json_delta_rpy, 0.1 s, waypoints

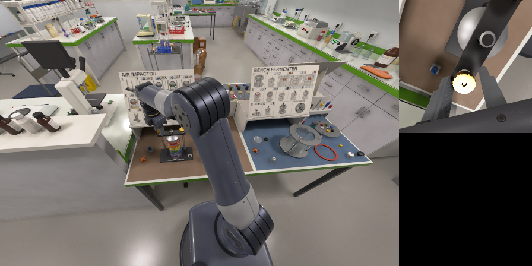R 494 301 240, 0 0 -100, -73 -68 0, 37. Base. Head -6 49. Camera 19 146 751, 65 -7 -75, -11 -99 0

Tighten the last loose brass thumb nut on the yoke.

{"arm": {"position": {"x": 0.2, "y": 0.2, "z": -0.4}, "rotation": {"roll": -0.1, "pitch": 0.1, "yaw": 39.5}, "grip": 0.35}, "base": {"forward": -0.3, "left": -0.3, "turn_left": 0.0}, "head": {"pan": -0.1, "tilt": -0.2}}
